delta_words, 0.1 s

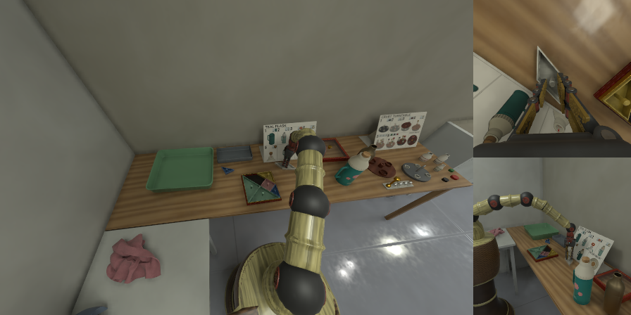R 384 955 768, 0 100 0, -65 0 -76, 24. Base. Camera 1780, 0 75 66, 100 0 0

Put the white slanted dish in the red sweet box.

R right 0 tipaway 0 close 24
